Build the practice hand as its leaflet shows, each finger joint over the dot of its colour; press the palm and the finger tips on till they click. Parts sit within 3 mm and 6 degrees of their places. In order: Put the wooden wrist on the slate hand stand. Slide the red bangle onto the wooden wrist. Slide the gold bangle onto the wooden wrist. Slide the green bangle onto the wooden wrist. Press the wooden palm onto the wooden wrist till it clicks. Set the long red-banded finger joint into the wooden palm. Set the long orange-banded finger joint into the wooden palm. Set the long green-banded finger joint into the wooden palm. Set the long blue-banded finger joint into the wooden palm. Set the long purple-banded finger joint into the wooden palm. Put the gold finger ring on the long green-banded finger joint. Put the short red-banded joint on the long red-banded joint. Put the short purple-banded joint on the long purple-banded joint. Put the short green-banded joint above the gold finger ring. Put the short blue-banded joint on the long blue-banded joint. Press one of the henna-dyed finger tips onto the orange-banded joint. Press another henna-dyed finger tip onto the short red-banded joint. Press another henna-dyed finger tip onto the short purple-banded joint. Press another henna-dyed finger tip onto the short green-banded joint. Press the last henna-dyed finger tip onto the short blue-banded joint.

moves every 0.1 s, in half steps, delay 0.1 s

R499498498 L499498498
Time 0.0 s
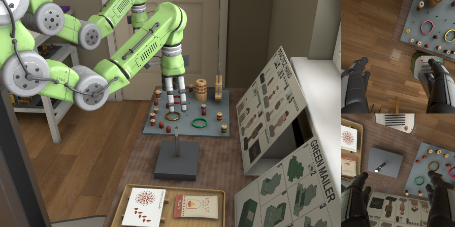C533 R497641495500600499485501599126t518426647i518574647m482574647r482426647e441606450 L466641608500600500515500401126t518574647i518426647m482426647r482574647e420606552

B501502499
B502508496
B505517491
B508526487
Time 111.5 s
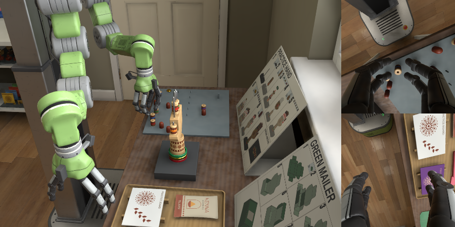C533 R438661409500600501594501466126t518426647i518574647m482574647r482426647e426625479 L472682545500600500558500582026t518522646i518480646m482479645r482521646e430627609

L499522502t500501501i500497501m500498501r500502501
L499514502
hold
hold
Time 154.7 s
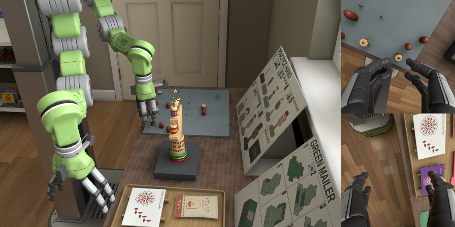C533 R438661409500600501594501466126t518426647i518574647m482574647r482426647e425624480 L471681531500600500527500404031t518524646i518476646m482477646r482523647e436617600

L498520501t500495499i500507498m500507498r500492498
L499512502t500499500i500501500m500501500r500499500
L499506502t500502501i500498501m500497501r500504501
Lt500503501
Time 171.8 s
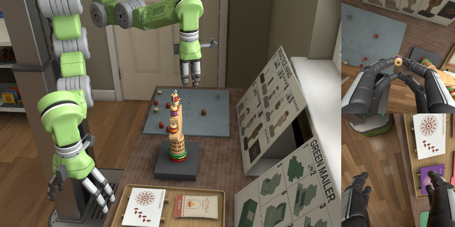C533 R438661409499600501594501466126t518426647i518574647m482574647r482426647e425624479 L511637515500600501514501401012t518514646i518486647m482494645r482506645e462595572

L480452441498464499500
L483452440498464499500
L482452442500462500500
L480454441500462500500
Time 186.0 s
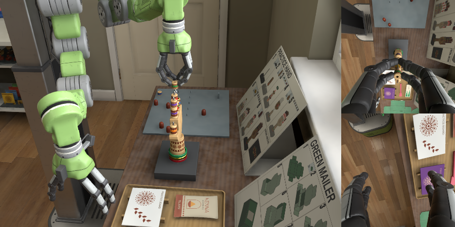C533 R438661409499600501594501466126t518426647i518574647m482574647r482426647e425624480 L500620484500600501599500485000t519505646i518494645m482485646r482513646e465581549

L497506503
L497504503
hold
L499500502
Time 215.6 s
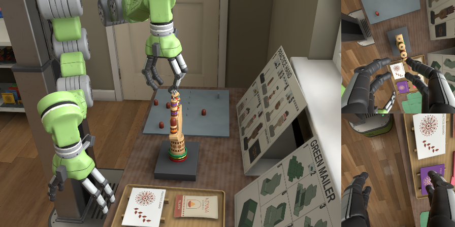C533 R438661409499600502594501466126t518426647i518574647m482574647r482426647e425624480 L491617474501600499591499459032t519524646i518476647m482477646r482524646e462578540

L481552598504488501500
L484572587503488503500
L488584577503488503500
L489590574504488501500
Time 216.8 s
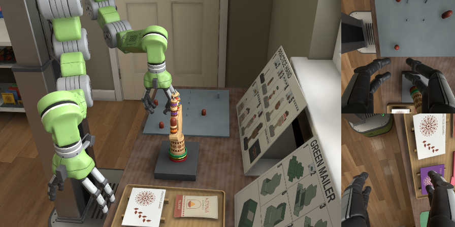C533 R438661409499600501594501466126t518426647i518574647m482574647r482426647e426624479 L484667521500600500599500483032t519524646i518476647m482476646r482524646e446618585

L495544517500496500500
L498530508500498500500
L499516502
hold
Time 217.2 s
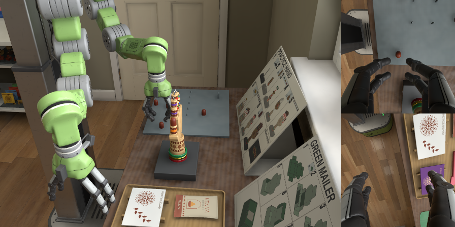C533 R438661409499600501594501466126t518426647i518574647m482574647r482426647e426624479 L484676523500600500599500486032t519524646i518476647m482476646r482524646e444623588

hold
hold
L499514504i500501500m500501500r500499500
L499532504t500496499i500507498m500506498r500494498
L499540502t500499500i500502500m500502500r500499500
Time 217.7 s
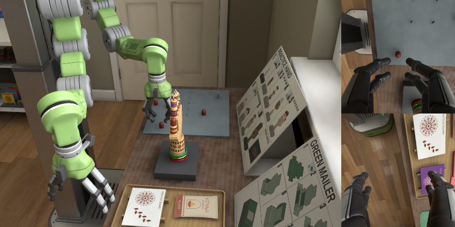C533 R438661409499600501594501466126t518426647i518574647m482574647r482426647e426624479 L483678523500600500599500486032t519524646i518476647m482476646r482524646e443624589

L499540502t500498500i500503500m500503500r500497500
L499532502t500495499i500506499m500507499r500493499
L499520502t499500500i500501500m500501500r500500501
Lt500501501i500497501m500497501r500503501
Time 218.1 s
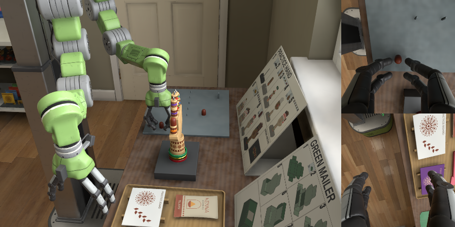C533 R438661409499600501594501466126t518426647i518574647m482574647r482426647e426624479 L484686523500600500599500485024t519521646i518481646m482481646r482519646e443627589

hold
hold
L498500501t500498500i500503500m500502500r500497500
Lt500495500i500505500m500505500r500495500
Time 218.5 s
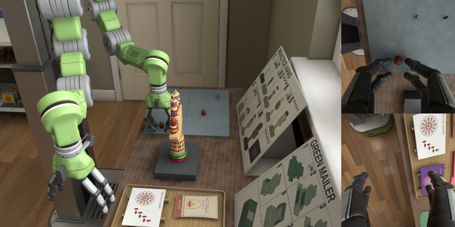C533 R438661409499600501594501466126t518426647i518574647m482574647r482426647e426624479 L484687524500600500599500485027t519522647i518478647m482478647r482522647e443628589

Lt500495500i500505500
Lt500495500i500505500m500505500r500495500
Lt500495500i500505500m500505500r500495500
Lt500495500i500505500m500505500r500495500
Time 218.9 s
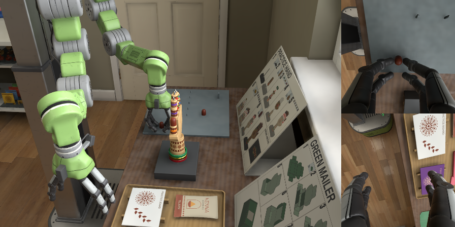C533 R438661409499600501594501466126t518426647i518574647m482574647r482426647e426624479 L484687524500600500599500485016t519516647i518484647m482483647r482517647e443628589

Lt500500499i500501500m500505500r500495500
Lt500501499m500505500r500495500
Lm500505500r500495500
Lm500505500r500495500
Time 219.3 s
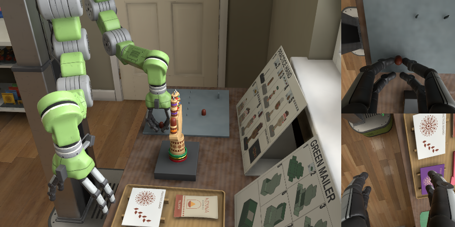C533 R438661409499600501594501466126t518426647i518574647m482574647r482426647e426624479 L484687524500600500599500485015t519516647i518484647m482489647r482511647e443628589

Lm500505500r500495500
Lt500497499i500506498m500503498r500497498
Lt500494498i500511496m500507496r500493496
Lt500493497i500512495m500509495r500492495
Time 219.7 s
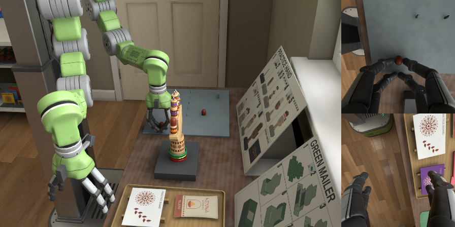C533 R438661409499600501594501466126t518426647i518574647m482574647r482426647e426624479 L484687524500600500599500485015t519516646i518485647m482493647r482507647e443628589

Lt500492497i500511496r500492496
L499498502i500510496
L499490502
L499478502
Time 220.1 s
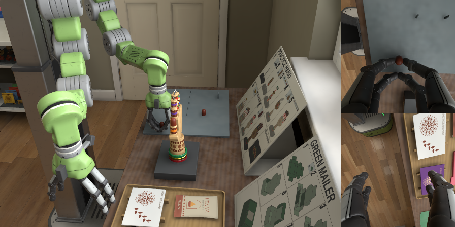C533 R438661409499600501594501466126t518426647i518574647m482574647r482426647e426624479 L484687524500600500599500485012t519516646i518487646m482494646r482506645e443628589

L499460502
L499442502
L499422496
L501408488
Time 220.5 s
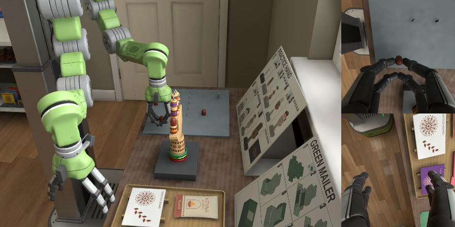C533 R438661409499600501594501466126t518426647i518574647m482574647r482426647e426624479 L484679524500600500599500485012t519516646i518487646m482494646r482506645e443625589

Re500502500 L504400470e520444464
L506400454
L509400442
L511404441
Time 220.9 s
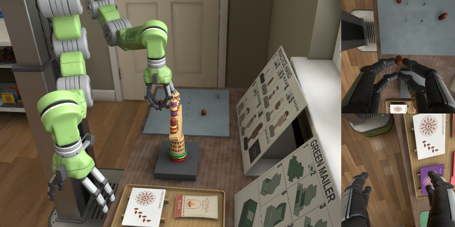C533 R438661409500600501594501466126t518426647i518574647m482574647r482426647e426624479 L485658517500600500599500485012t519515646i518487646m482494646r482506645e447614582

L512402439
L512404439
L514406438
L515412436
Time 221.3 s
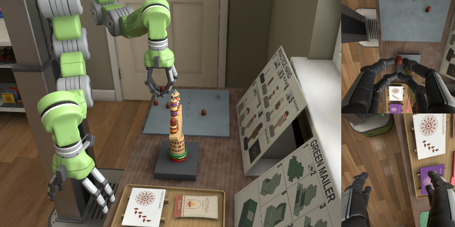C533 R438661409499600501594501466126t518426647i518574647m482574647r482426647e426624479 L487637504500600501599500485012t519515646i518487646m482494646r482506645e453599568

L516418430
L520430425
L521454421
L520476423
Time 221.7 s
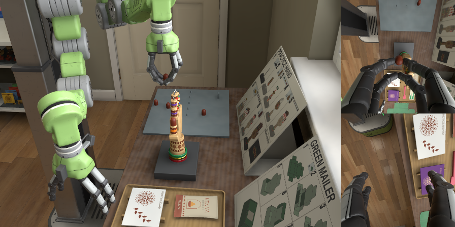C533 R438661409499600501594501466126t518426647i518574647m482574647r482426647e425624480 L492620488500600501599501485012t519515646i518487646m482494646r482506645e460583553

L520492431
L519502445
L511504468
L504502486
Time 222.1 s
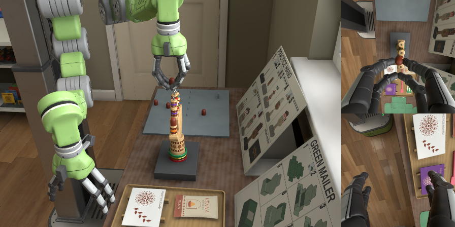C533 R438661409499600501594501466126t518426647i518574647m482574647r482426647e425624480 L496617472499600502599501485012t519515646i518487646m482494646r482506645e465577538

L501502498
hold
hold
hold
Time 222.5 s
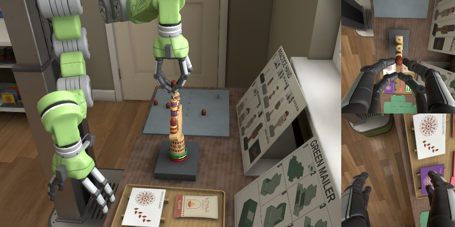C533 R438661409499600501594501466126t518426647i518574647m482574647r482426647e425624480 L497618470500600500599500485012t519515646i518487646m482494646r482506645e466578537

hold
hold
L499500504
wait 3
L498506501
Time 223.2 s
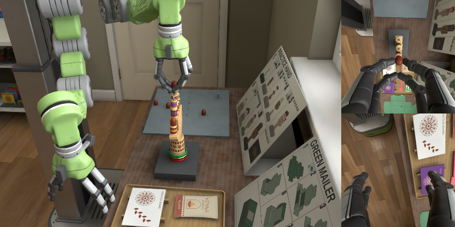C533 R438661409499600501594501466126t518426647i518574647m482574647r482426647e425624480 L497618470500600500599500485012t519515646i518487646m482494646r482506645e466578537

L498512501i500509497
L498514501
L498508501
L495506503
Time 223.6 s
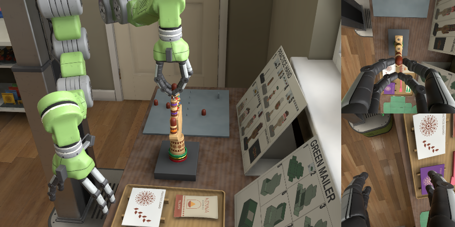C533 R438661409499600501594501466126t518426647i518574647m482574647r482426647e425624480 L497620470500600500599500485012t519515646i518487647m482494646r482506645e466580537

L497506503
L497506503
hold
hold
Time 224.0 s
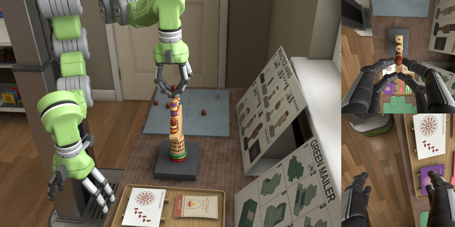C533 R438661409499600501594501466126t518426647i518574647m482574647r482426647e425624480 L497621470500600500599500485012t519515646i518486647m482494646r482506645e466581537

Lt500492497i500512496m500510496r500490496
L499502504t500488496i500517493m500515493r500485493
L499504504t500488495i500518492m500516492r500484492
L499506504t500488495
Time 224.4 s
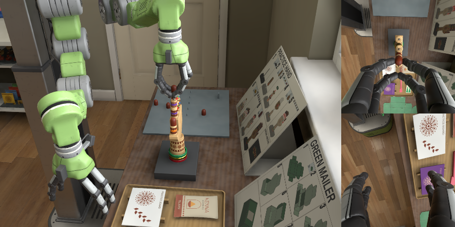C533 R438661409499600501594501466126t518426647i518574647m482574647r482426647e425624480 L497621470500600500599500485012t519515646i518487647m482494646r482505646e466581537

L497510503
L497512503
L499514504
L499516504
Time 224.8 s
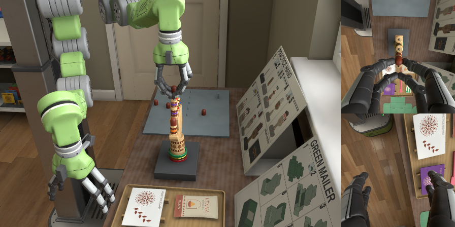C533 R438661409499600501594501466126t518426647i518574647m482574647r482426647e425624480 L497622470500600500599500485011t519514646i518487646m482494646r482505645e466581537

L497514503
L497514503
hold
hold
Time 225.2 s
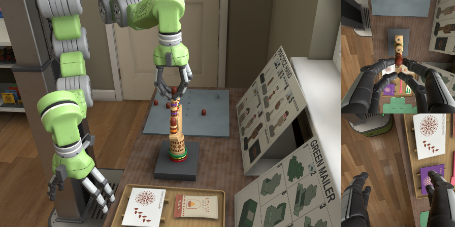C533 R438661409500600501594501466126t518426647i518574647m482574647r482426647e426624480 L497623470501600500599499486011t519515646i518487646m482492646r482507646e466582537

L499500502500500500500
hold
hold
hold
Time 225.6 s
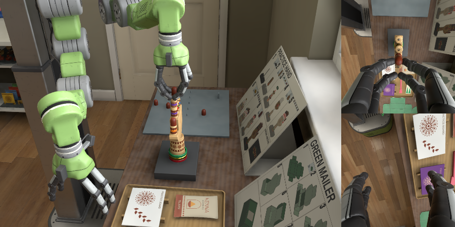C533 R438661409499600501594501466126t518426647i518574647m482574647r482426647e426624480 L497623470500600500599500486011t519514646i518487646m482492646r482507646e466582537

L497498503
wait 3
Li500516493m500517491r500483491
Lt500494498i500508497m500508496r500492496
Lt500501500i500500501m500500501r500500501
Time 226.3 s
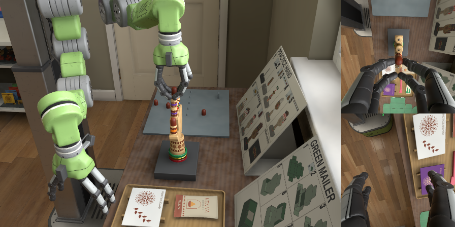C533 R438661409499600501594501466126t518426647i518574647m482574647r482426647e425624480 L497623470500600500599500485013t519516646i518486646m482492646r482508646e466582537

Li500499500m500499500r500501500
L499500502t500501500i500499500m500498500r500502500
Lt500502500i500498500m500497500r500503500
Lt500503500i500497500m500496500r500504500
Lt500507500i500492499m500488500r500512500
Lt500505500i500494500r500512500
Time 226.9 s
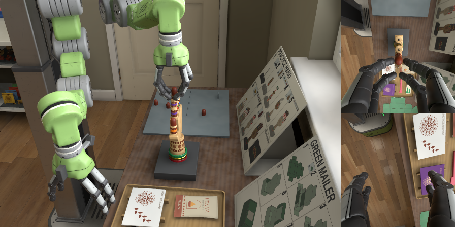C533 R438661409499600501594501466126t518426647i518574647m482574647r482426647e425624480 L497623470500600500599500485018t519518646i518484647m482489647r482510647e466582537

Lt500502500i500496500r500509500
L497498503m500496500
L497496503
L497494505
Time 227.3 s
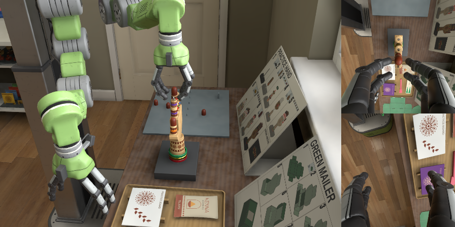C533 R438661409499600501594501466126t518426647i518574647m482574647r482426647e425624480 L497623470500600500599500486028t519523646i518478646m482479647r482521646e466582537

L498480506
Re501502498 L500460508t500501500i500499500m500499500r500502500e501458502
L506452524i500498500m500498500
L515464545
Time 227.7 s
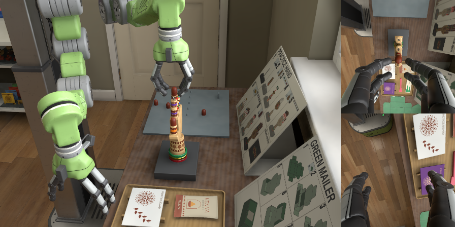C533 R438661409499600502594501466126t518426647i518574647m482574647r482426647e425624480 L497619470500600500599500485028t519523646i518478646m482478647r482522646e466578538

L524492568t500501500
L532518585
L534542590
L532558585
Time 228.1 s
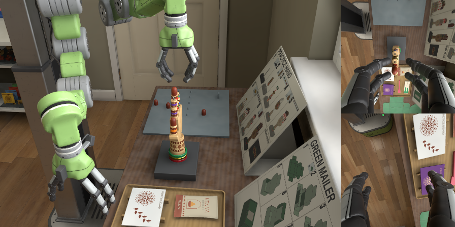C533 R438661409500600502594501466126t518426647i518574647m482574647r482426647e425624480 L502616483501600499599499485031t519524646i518476646m482476647r482524647e466578548

L529570578
L526576575e497552553
L524578573e493546552
L525578571502500501500e494546546
